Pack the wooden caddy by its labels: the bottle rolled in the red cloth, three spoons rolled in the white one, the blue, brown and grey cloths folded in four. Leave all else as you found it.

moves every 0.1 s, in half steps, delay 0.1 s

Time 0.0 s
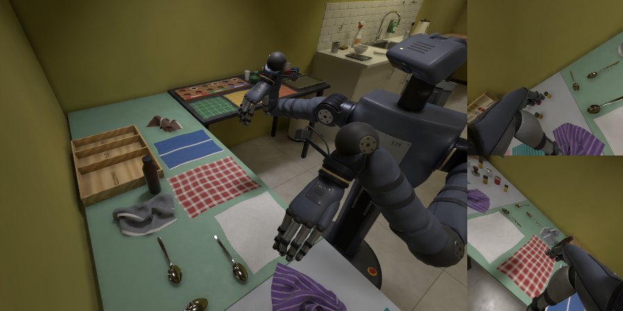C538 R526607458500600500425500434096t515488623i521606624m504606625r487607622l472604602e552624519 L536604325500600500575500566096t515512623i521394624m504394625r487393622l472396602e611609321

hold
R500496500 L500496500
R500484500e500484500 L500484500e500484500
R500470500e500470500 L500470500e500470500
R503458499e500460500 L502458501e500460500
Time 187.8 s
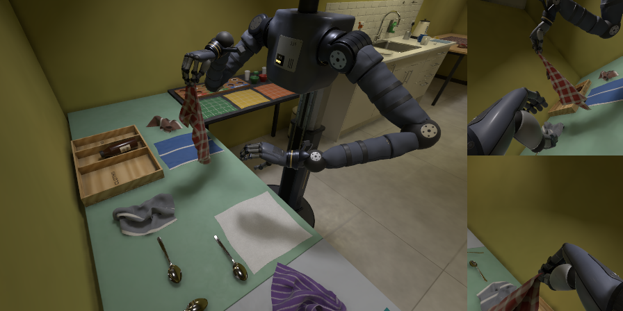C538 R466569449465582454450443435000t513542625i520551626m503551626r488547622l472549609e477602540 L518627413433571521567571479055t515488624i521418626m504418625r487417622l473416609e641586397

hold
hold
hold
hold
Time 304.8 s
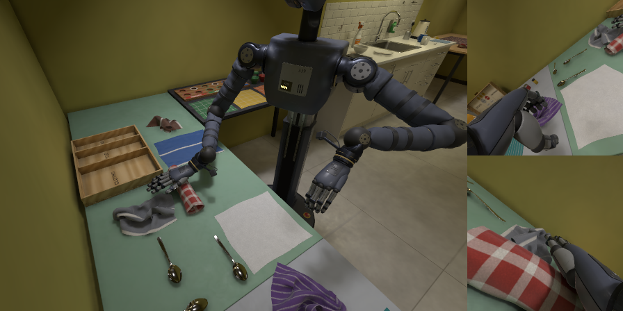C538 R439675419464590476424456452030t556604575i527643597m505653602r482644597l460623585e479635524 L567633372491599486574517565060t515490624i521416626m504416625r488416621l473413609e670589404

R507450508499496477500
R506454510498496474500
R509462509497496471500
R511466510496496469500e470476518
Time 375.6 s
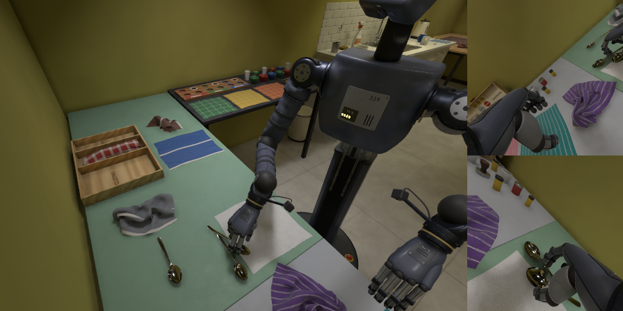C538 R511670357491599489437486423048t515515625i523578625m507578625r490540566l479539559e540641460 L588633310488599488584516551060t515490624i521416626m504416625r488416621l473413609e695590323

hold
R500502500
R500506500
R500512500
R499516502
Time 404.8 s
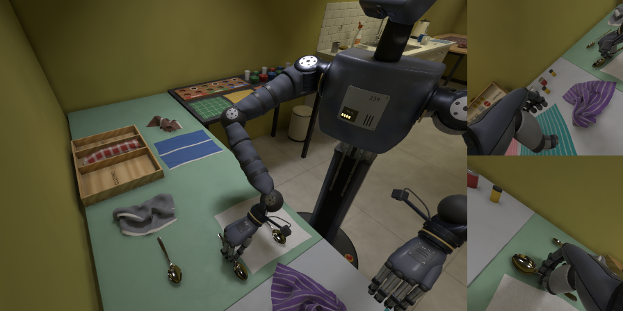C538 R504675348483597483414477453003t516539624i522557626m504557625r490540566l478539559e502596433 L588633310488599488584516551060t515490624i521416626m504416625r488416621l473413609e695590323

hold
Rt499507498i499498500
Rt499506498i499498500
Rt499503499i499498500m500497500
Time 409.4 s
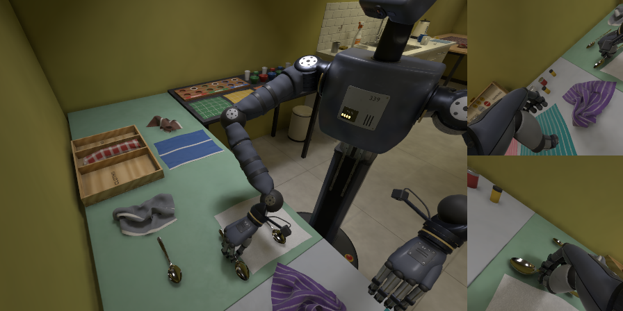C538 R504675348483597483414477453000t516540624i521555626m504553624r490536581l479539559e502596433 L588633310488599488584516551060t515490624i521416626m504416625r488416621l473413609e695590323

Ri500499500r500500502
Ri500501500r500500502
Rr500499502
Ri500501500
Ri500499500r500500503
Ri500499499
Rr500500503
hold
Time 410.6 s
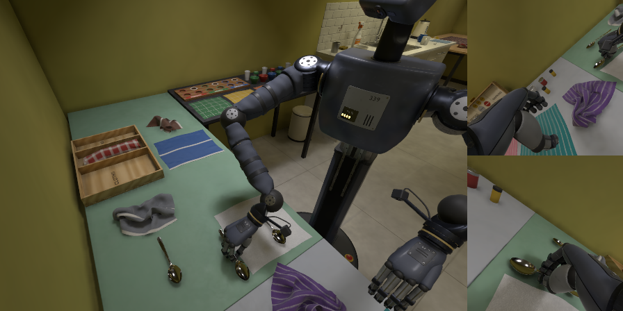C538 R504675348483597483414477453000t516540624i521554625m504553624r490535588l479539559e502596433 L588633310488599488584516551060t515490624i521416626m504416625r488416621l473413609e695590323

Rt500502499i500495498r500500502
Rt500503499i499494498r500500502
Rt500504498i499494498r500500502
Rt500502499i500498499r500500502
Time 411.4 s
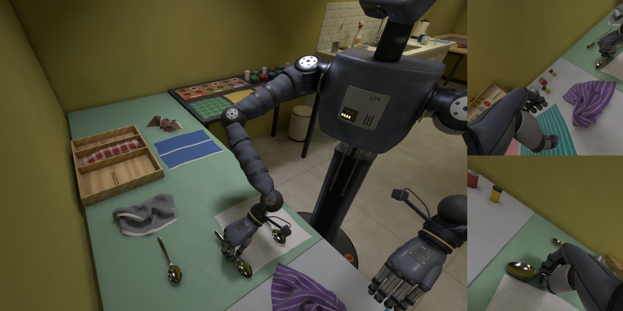C538 R504675348483597483414477453000t515540624i521553624m504553624r490535593l479539559e502596433 L588633310488599488584516551060t515490624i521416626m504416625r488416621l473413609e695590323

Rr500501503
Rr500501503
Rr500501503
Rr500501503
hold
Rr500501502
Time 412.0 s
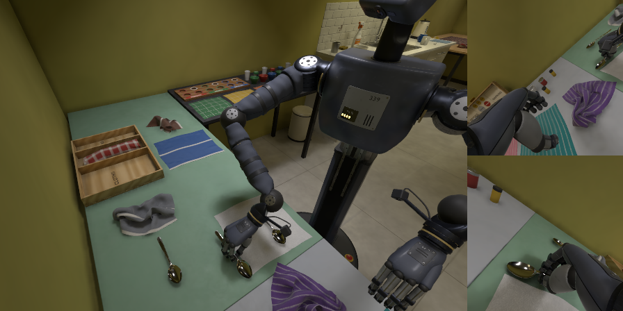C538 R504675348483597483414477453000t516540624i521553624m504553624r490538602l479539559e502596433 L588633310488599488584516551060t515490624i521416626m504416625r488416621l473413609e695590323

Rr500501502
Rr500501502
Rr500500502
Rr500500502
Rr500500502
Rr500501502
Rr500501502
Rr500501502
Rr500501502
Rr500501502
Rr500501502
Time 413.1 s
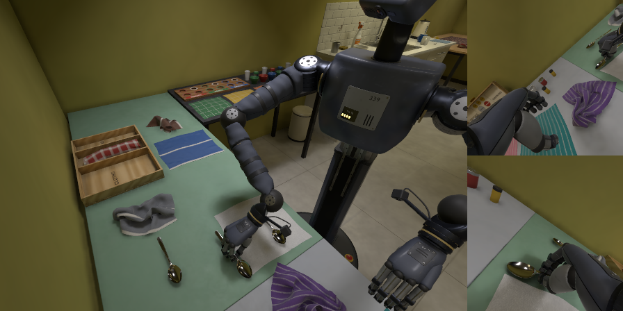C538 R504675348483597483414477453000t516540624i521553624m504553624r490539606l479539559e502596433 L588633310488599488584516551060t515490624i521416626m504416625r488416621l473413609e695590323

Rr500501502
Rr499501502
Rm500499499
Rm501498499
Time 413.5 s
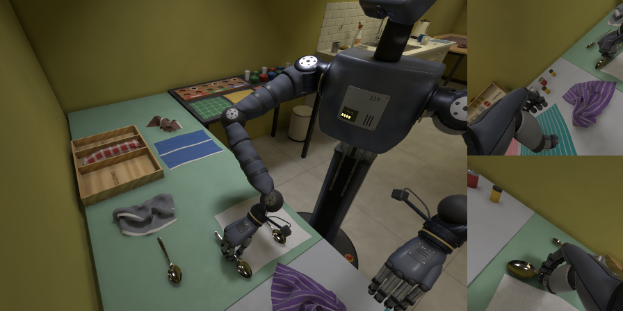C538 R504675348483597483414477453000t516540624i521553624m504553624r490540608l479539559e502596433 L588633310488599488584516551060t515490624i521416626m504416625r488416621l473413609e695590323

Rt500503499r500500501
Rm501498499r500500502
Rt500504499m500498499
Rt501502499m499499499
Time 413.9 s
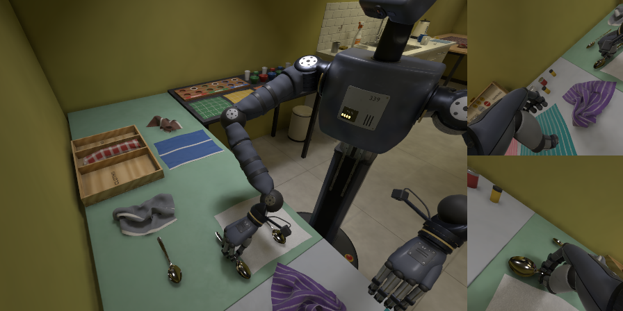C538 R504675348483597483414477453000t515541624i521553624m505552623r490540609l479539559e502596433 L588633310488599488584516551060t515490624i521416626m504416625r488416621l473413609e695590323

Rt501501500r500501499
Rm499500500r500502499
Rm499501501
Rt500501500r500502500
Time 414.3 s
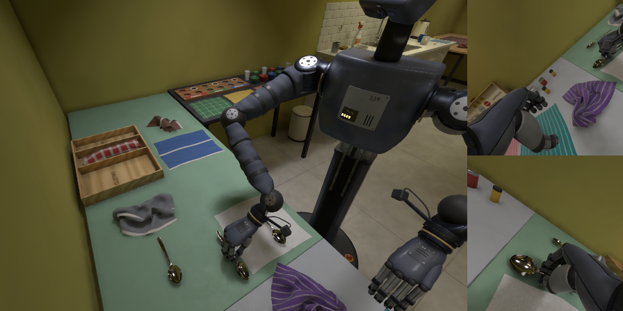C538 R504675348483597483414477453000t516540624i521553624m504552623r490541608l479539559e502596433 L588633310488599488584516551060t515490624i521416626m504416625r488416621l473413609e695590323

Rm500501501r500501500
Rm501500500r500499500
Rt500502499
hold
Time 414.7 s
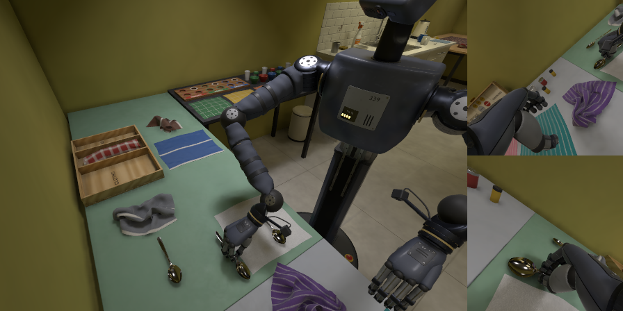C538 R504675348483597483414477453000t515540624i521553624m504553624r490541608l479539559e502596433 L588633310488599488584516551060t515490624i521416626m504416625r488416621l473413609e695590323

Rt501503498
hold
hold
Rt500501500
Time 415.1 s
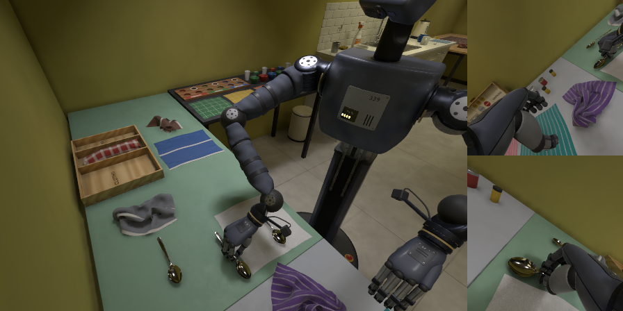C538 R504675348483597483414477453000t516541623i521553624m504553624r490540608l479539559e502596433 L588633310488599488584516551060t515490624i521416626m504416625r488416621l473413609e695590323

Rt500500501
R500498500501500498500e498492495
R500496500504500497500
R498492499505502496500
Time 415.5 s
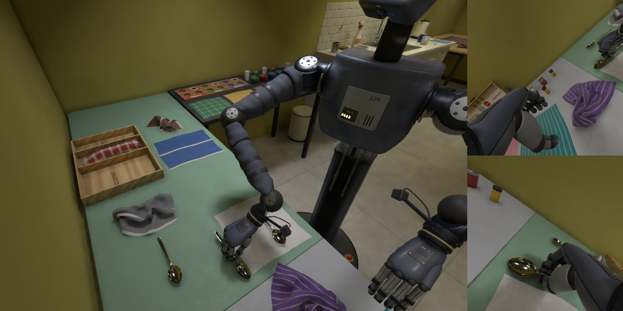C538 R504674348485598485414479453000t515540624i521553624m504553624r490540608l479539559e502595432 L588633310488599488584516551060t515490624i521416626m504416625r488416621l473413609e695590323

R498490499508504493500t501503499i500498500
R498488499508504493500t501504498
R498488499508502493500
R498488499509502491500t501504498
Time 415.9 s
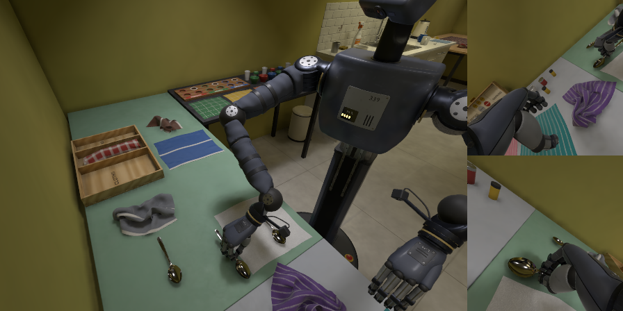C538 R504672348489599490412486454000t516541623i521553625m504553624r490540608l479539559e501593431 L588633310488599488584516551060t515490624i521416626m504416625r488416621l473413609e695590323

R498488499509502491500t501502499i500499499
R501488498508502493500t500501500
R501490498507502495500t500500501
R500492500505502494500
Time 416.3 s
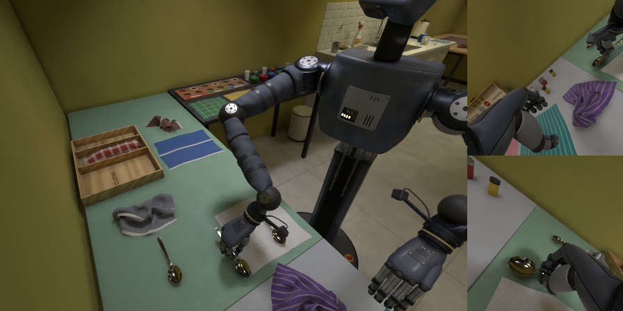C538 R504670348495600497411494455000t515540624i521553624m504553624r490540608l479539559e501591430 L588633310488599488584516551060t515490624i521416626m504416625r488416621l473413609e695590323

R499494502505502496500
R497496501
Ri500498499
Rt501502499i500497499
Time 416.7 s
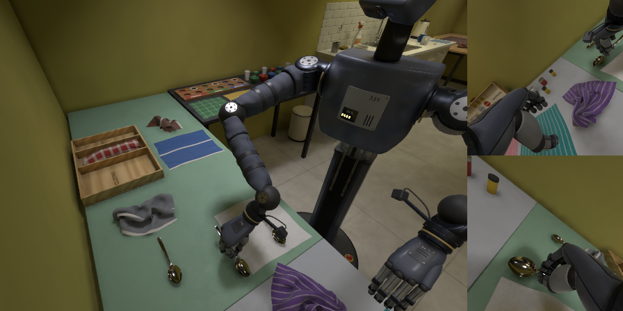C538 R503669348497600499410496456000t515540624i521553624m504553624r490540608l479539559e501590430 L588633310488599488584516551060t515490624i521416626m504416625r488416621l473413609e695590323

Ri500496499
Rt500501499
Ri500499500
hold
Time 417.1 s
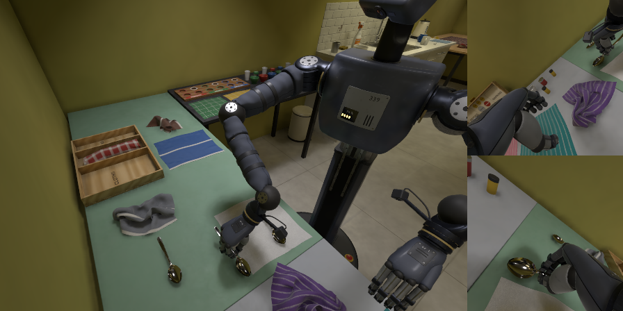C538 R504669348496600499410496456000t515540624i521552624m504553624r490540608l479539559e501590430 L588633310488599488584516551060t515490624i521416626m504416625r488416621l473413609e695590323

hold
Rt501502500
Rt501504500
R506496505t501505500
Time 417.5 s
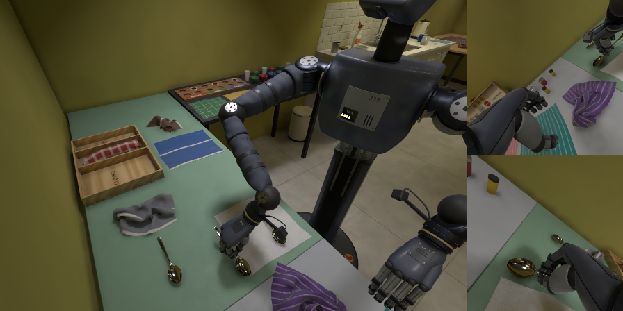C538 R504669349496600499410496456000t516541624i521553625m504553624r490540608l479539559e501590430 L588633310488599488584516551060t515490624i521416626m504416625r488416621l473413609e695590323

R512490511500502500500t501505499
R520488517499504497500t501505498i499499499e495492504
R527488521499504497500t500503498i499499499m500499499e495492506
R532492526t500500498i499498499m500498499e496498507
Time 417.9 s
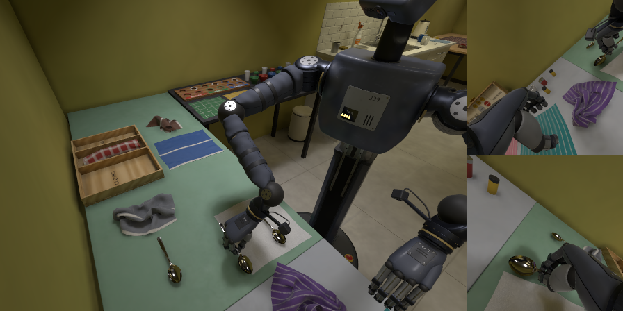C538 R509667352498600498409497458000t516542624i521554625m504552624r490540608l479539559e500589431 L588633310488599488584516551060t515490624i521416626m504416625r488416621l473413609e695590323

R533498528500504500500t500500499i500498499m500498499e498504508
R533500528501504498500t500499500e498506508
R534500529499504497500r500500501e498506508
R533500531499504497500i500499500r500499501
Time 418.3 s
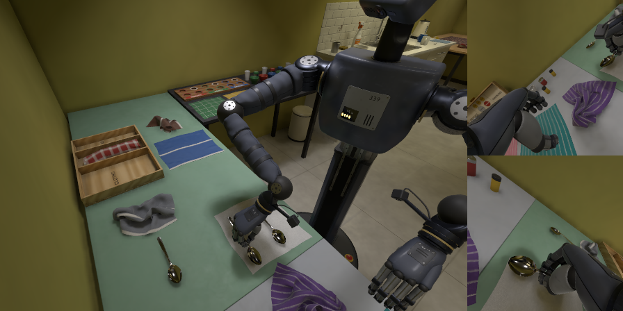C538 R515666358498600498408498460000t515540624i521553624m504551623r490540608l479539559e499590433 L588633310488599488584516551060t515490624i521416626m504416625r488416621l473413609e695590323

R533500531501504498500m500501500
R534500529501504498500t501501500
R534500529499504497500m500502501r500501500
R534500529t501502501m500501501r500502499
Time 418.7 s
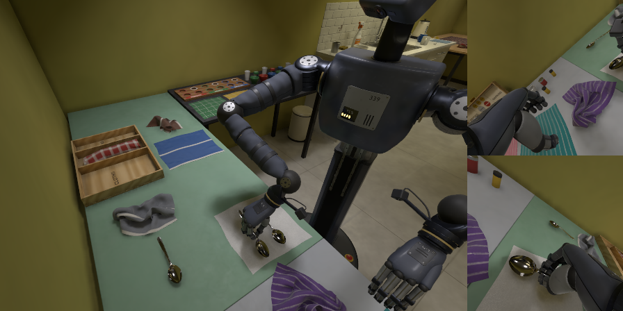C538 R523667365500600497407499463000t516540624i521553624m504553624r490539609l479539559e499592435 L588633310488599488584516551060t515490624i521416626m504416625r488416621l473413609e695590323

R534500529500504500500t501503500m500499500r500501499e502506501
R533500531501504498500t501504499i500498499e503506499
R533500528499504497500t501504499i500497499e501508503
R531500527t500504498i500495498r500500501e504510502
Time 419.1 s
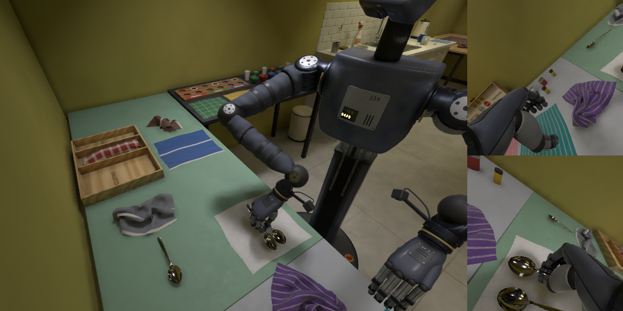C538 R531667372501600496406500466000t516541624i521553624m504552624r490540608l479539559e500594436 L588633310488599488584516551060t515490624i521416626m504416625r488416621l473413609e695590323

R531500527501502498500i500494498e504510502
R528506524501502498500t500503498e506514501
R524512519t500503498i500498500e507516499
R517514516t501501499i499500500e505512498
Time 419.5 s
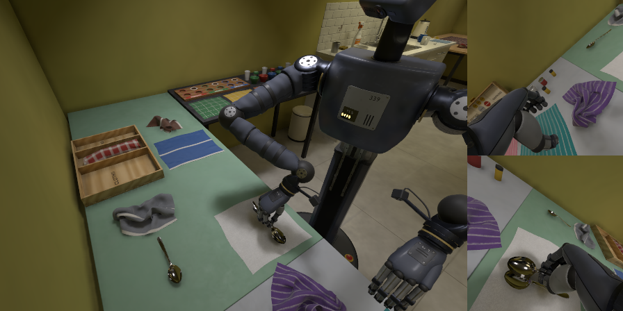C538 R536668376501600497406500467000t515541623i521551624m504552624r490540609l479539559e501597436 L588633310488599488584516551060t515490624i521416626m504416625r488416621l473413609e695590323

R512512511t501501500
R506506505r500500499
hold
Rt501501500
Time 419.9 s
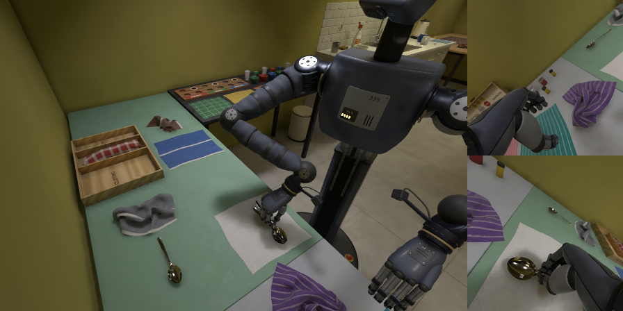C538 R538670378502600497406500467000t515540624i520552625m504552624r490540608l479539559e501598436 L588633310488599488584516551060t515490624i521416626m504416625r488416621l473413609e695590323

R500500500i500499500
Rr500500501
Rt500501500
hold
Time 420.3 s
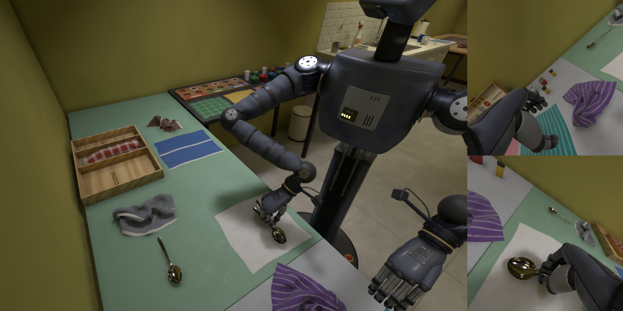C538 R538670378502600497406500467000t516540624i521553625m504552624r490540608l479539559e501598436 L588633310488599488584516551060t515490624i521416626m504416625r488416621l473413609e695590323

hold
R500500500498500499500t501502500i500500499
R499502502t501503499i501501500
R499504502496500498500i501500500
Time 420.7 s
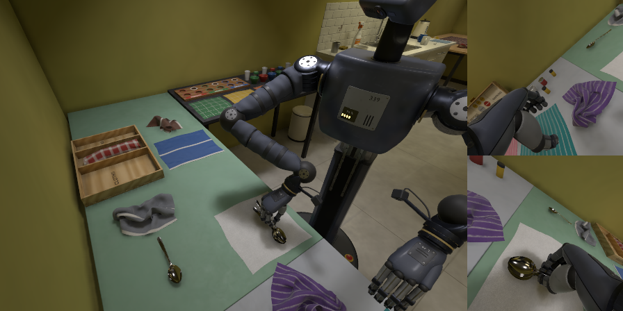C538 R538670378502600496406501467000t516541624i521553625m504552624r490540609l479539559e501598437 L588633310488599488584516551060t515490624i521416626m504416625r488416621l473413609e695590323

R499506502496498495500t500502499
R498506504496498495500t500501500i500498499m500500499
R497506505497498496500t501500500i499498499r500501500
R501498498502500501500t501500500
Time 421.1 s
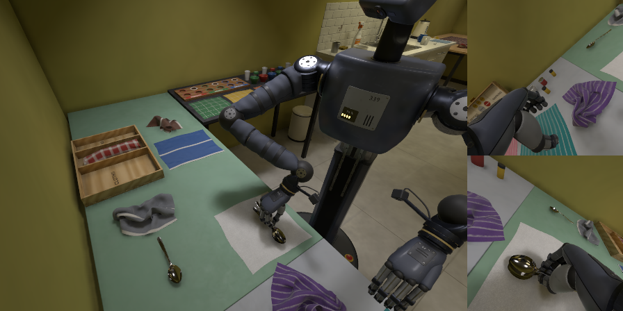C538 R538671378505600493406502466000t516541624i521553624m504552623r490540608l479539559e500599439 L588633310488599488584516551060t515490624i521416626m504416625r488416621l473413609e695590323

hold
Rt500501500m500500501
Rm500499501
hold
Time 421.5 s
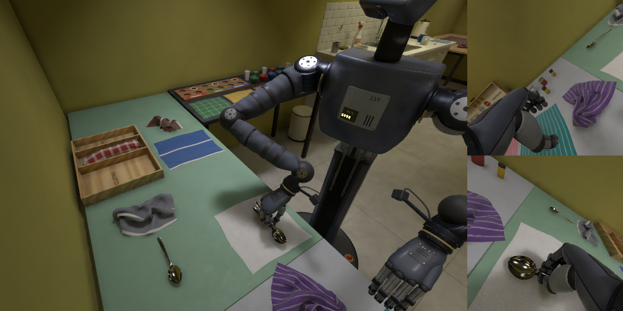C538 R538671378504600495406502466000t516540624i521553624m504552624r490541608l479539559e501599438 L588633310488599488584516551060t515490624i521416626m504416625r488416621l473413609e695590323

hold
R499502502498500499500t499492500i503509501m502509501r501493478
R498504504496500498500t499483500i503516501m501515501r500500459
R498506504497498496500t499485500i503516501m502514501r500501466
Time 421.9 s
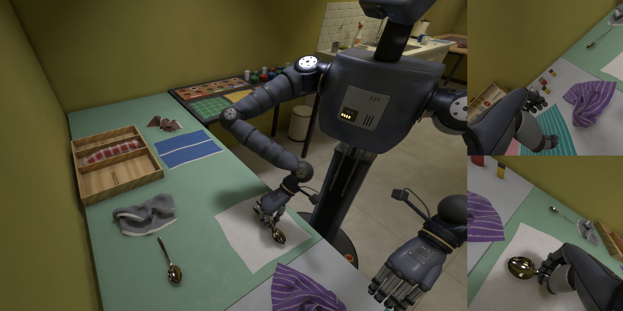C538 R538671378504600493406502466012t515533624i523561625m505560625r490535584l479539559e500599439 L588633310488599488584516551060t515490624i521416626m504416625r488416621l473413609e695590323

R498506504497498496500t500492500i501507500r500504484
R498506504497500496500t500499500
R498504504497500496500r500500498
R499502502i500499500
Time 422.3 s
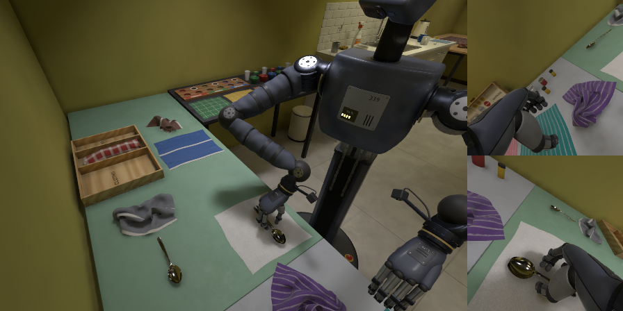C538 R537672379507599492406504465027t515526624i524568625m506568625r490539568l479539559e499599442 L588633310488599488584516551060t515490624i521416626m504416625r488416621l473413609e695590323

Rr500501499
Rr500501499
hold
R500498500r500501499
R500494500499498502500
R500490500498496504500
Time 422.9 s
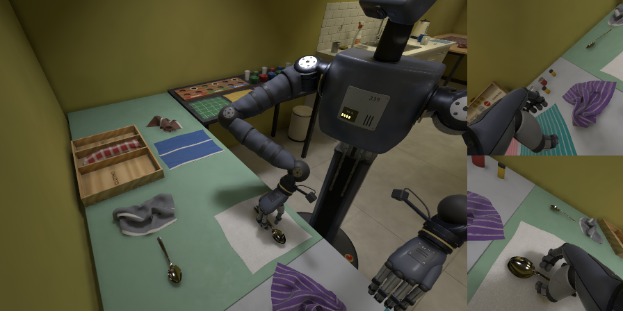C538 R538672379507599491406504465027t515526624i524567625m506568625r490540566l479539559e499599442 L588633310488599488584516551060t515490624i521416626m504416625r488416621l473413609e695590323

R498484499497496505500
R497480501498494508500
R497482501499494506500
R500484500497494505500
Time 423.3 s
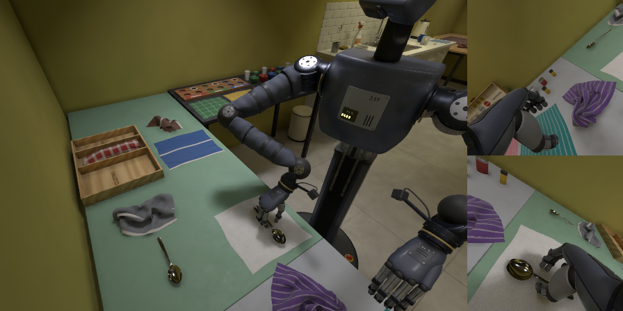C538 R537669379503599490408499461027t515526624i524567625m506568625r490540566l479539559e499597442 L588633310488599488584516551060t515490624i521416626m504416625r488416621l473413609e695590323

R498486499
R498490499499498502500
Re498492495
hold
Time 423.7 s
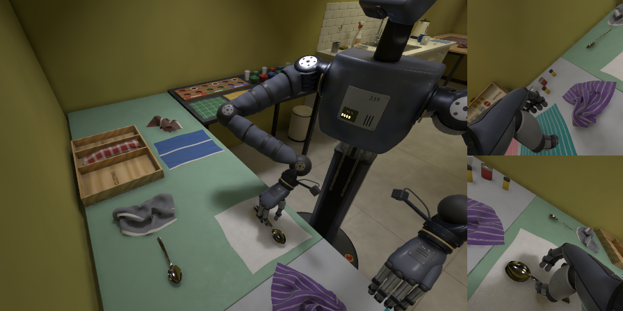C538 R537666379501599489409496459027t515526624i524567625m506568625r490540566l479539559e498596441 L588633310488599488584516551060t515490624i521416626m504416625r488416621l473413609e695590323

hold
hold
R480494494501498503500
R460488486
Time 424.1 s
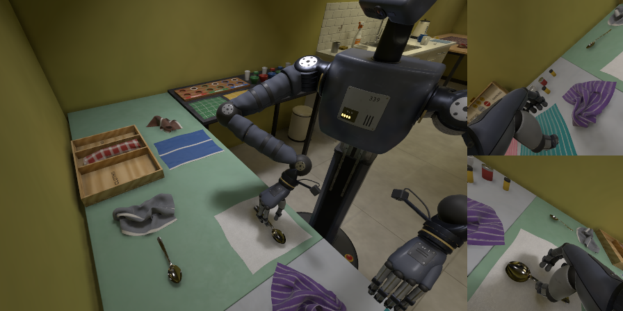C538 R535666378500599489409496458027t515526624i524567625m506568625r490540566l479539559e498595442 L588633310488599488584516551060t515490624i521416626m504416625r488416621l473413609e695590323

R437484474501498503500
R420482467501496503500e481460519
R412486465501496503500e483462520
R412494465501496503500e486470518
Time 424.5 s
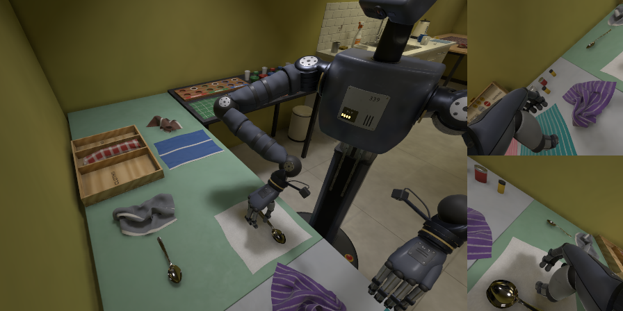C538 R521662372499599490410494456027t515526624i524567625m506568625r490540566l479539559e494587446 L588633310488599488584516551060t515490624i521416626m504416625r488416621l473413609e695590323

R411500467501496503500e490476515
R408500468501496503500e492482516
R407500467499496502500e495482506
R408502468499496502500
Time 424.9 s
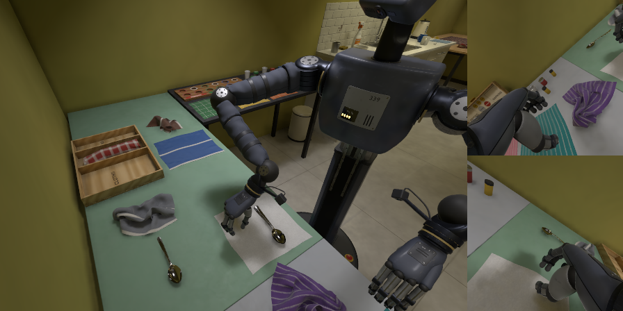C538 R501662365498600491412494453027t515526624i524567625m506568625r490540566l479539559e492583448 L588633310488599487584516551060t515490624i521416626m504416625r488416621l473413609e695590323

R408502468501496503500
R408502468501496503500
R408502468499496502500e503494481
R411504467498496504500e506496476
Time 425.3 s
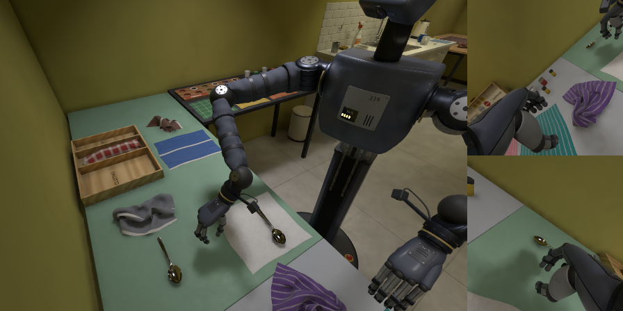C538 R478663357497600491414493450027t515526624i524567625m506568625r490540566l479539559e492581446 L588633310488599487584516551060t515490624i521416626m504416625r488416621l473413609e695590323

R414506466500496504500e509504469
R419508465501496503500e514508464
R429512467e517514459
R441516471499498502500e520518461
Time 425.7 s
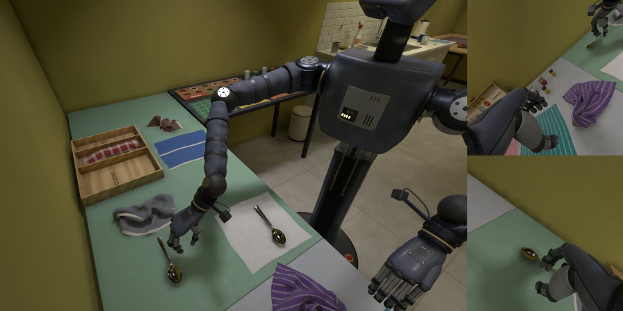C538 R461664350496600491415492448027t515526624i524567625m506568625r490540566l479539559e495583438 L588633310488599488584516551060t515490624i521416626m504416625r488416621l473413609e695590323

R457520480e520520465
R472520485
R489514492
hold
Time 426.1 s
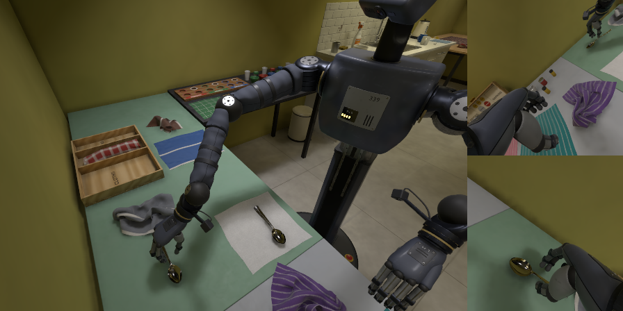C538 R453668346495600491416491447027t515526624i524567625m506568625r490540566l479539559e499587432 L588633310488599487584516551060t515490624i521416626m504416625r488416621l473413609e695590323

R500500500
hold
Rt501503500i498497500m498497500r500498500
Rr500500504
Ri498498500
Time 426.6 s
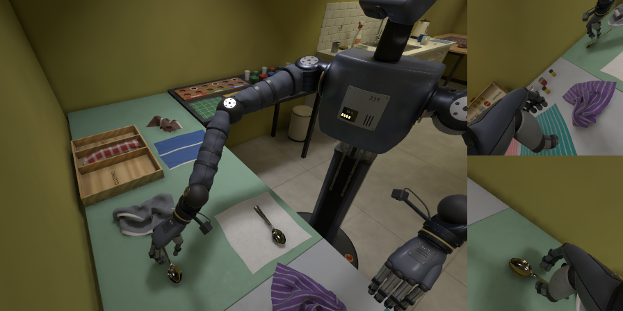C538 R453669346495599491415491447024t515527624i523566625m505566625r490539567l478539559e499587431 L588633310488599488584516551060t515490624i521416626m504416625r488416621l473413609e695590323

Rt500501500m499499500r500501504
Ri499500500r500501504
hold
Rr500500503
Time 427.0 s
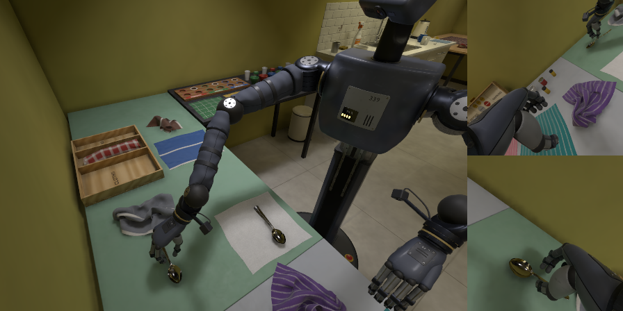C538 R453669346495599491415491447021t515529624i521565625m504565625r490540573l479539559e499587431 L588633310488599488584516551060t515490624i521416626m504416625r488416621l473413609e695590323

Rr500499502
Rr500499502
Rr500499502
Rr500499502
Rr500499502
Rr500499502
Rr500500502
R499502502r500500502
R500508500r500500502
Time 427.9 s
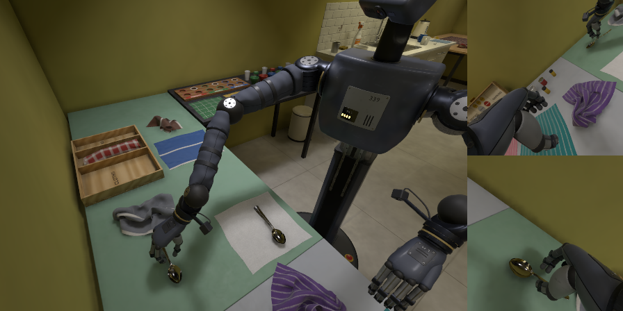C538 R453669346495599491415491447021t515529624i521565625m504565625r490538578l479540559e499587432 L588633310488599488584516551060t515490624i521416626m504416625r488416621l473413609e695590323

R498512499r500499502
R500516500r500499502
R500518500r500499502
R500516500r500500502
